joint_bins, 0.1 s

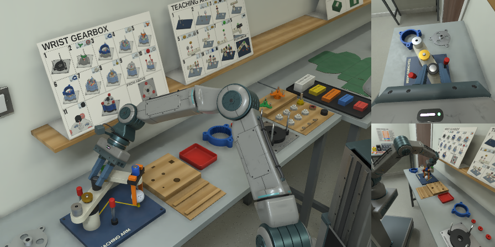R joints 91 47 52 87 11 54 -88, 492 -405 152, 60 36 -71, 51 -86 0, 28. Torso joints 431. Base. Camera 473 632 989, -21 -82 -54, -97 25 0

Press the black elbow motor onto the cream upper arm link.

128 129 128 128 128 128 128 1 128 128 128 128
